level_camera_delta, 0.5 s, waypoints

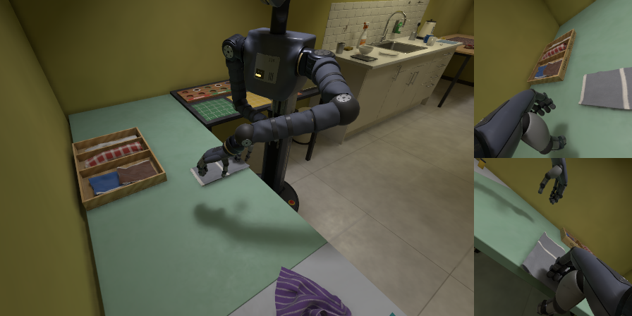R 26 720 922, -34 92 -22, -75 -40 -52, 43, tips 14 -2 124, 21 56 125, 4 57 126, -12 56 122, -32 91 109. L -76 586 669, -7 100 -4, 96 6 -26, 56, tips 15 -12 125, 21 -82 125, 4 -83 126, -13 -83 122, -27 -85 109. Base. Camera 732, 1 61 79, 100 -2 0

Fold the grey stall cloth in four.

R506503504486499522499t500499500i500500500m500499499r500500500l500501499 L500500500500500500499t500500500i500500500m500501500r500500500l500500500 B500500500
